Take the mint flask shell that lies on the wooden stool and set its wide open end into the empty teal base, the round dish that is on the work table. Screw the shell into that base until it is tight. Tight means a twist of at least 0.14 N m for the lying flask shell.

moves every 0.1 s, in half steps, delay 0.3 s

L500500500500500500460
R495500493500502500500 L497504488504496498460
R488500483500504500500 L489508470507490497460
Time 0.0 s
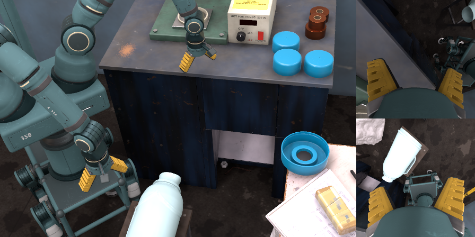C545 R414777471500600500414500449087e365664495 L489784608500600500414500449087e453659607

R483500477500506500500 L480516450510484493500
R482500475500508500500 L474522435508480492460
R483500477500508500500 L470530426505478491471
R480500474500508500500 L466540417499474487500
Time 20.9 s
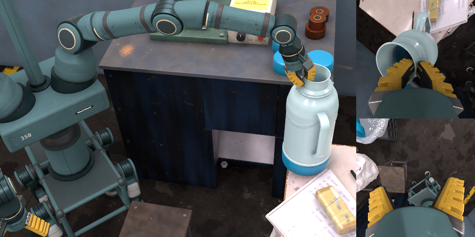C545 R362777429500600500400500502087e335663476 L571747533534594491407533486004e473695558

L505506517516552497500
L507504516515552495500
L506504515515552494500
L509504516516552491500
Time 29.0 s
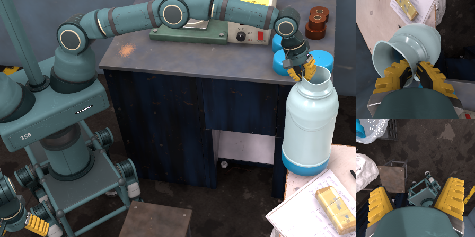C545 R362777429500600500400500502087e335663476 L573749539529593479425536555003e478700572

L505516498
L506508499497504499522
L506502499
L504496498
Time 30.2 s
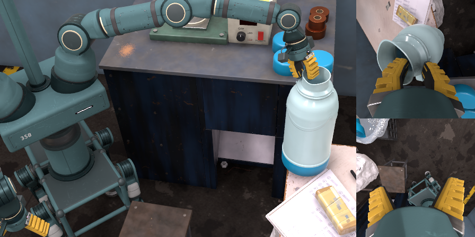C545 R362777429500600500400500502087e335663476 L574748540527591469440541568030e479702575

L495448502
L488430503
L473422508
L455426511
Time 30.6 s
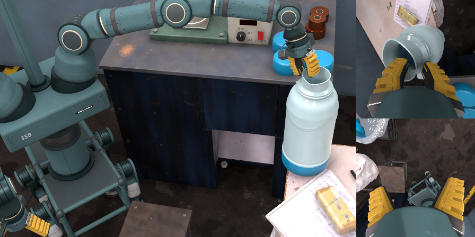C545 R362777429500600500400500502087e335663476 L574744541527591469440541568030e479702575

L436438519
L420450522
L415464524
L415472524
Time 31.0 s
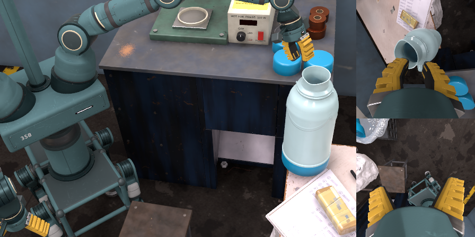C545 R362777429500600500400500502087e335663476 L568729542528591469440542568030e474686579

L432484519
L453492512
L476498506
L493500503
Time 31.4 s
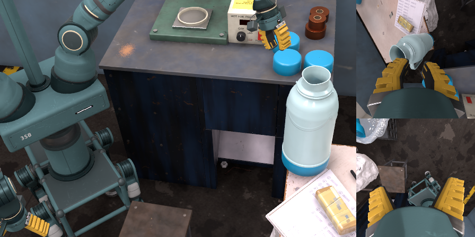C545 R362777429500600500400500502087e335663476 L550722547528591469440542568030e460663589

L498500501
hold
hold
hold
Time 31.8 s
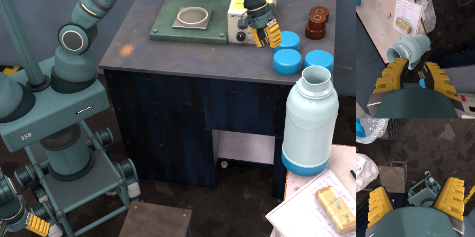C545 R362777429500600500400500502087e335663476 L546721549528591469440542568030e455658592

hold
hold
hold
hold
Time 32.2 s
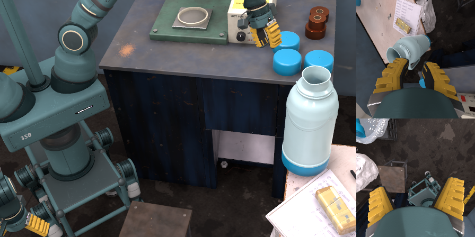C545 R362777429500600500400500502087e335663476 L546721549527591469440541568030e455658592

hold
hold
hold
hold
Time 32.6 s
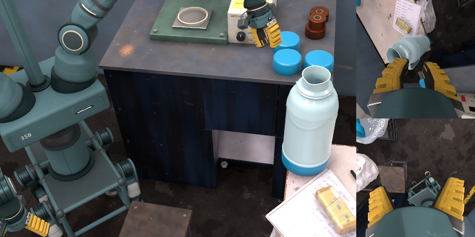C545 R362777429500600500400500502087e335663476 L546721549527591469440541568030e455658592

done
